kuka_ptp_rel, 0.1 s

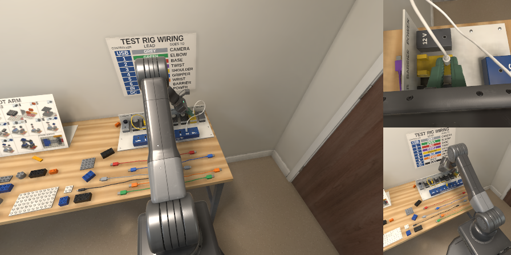R joints 0 68 63 -47 60 119, 709 -186 86, -1 -63 -78, -100 1 0, 11. Torso joints 530. Base. Head -12 44. Camera -87 -17 755, 70 -15 -70, -21 -98 0

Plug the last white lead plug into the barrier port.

PTP_REL {A1 -0.03, A2 0.21, A3 -0.31, A4 0.05, A5 0.08, A6 -0.07}
GRIP(0.0)
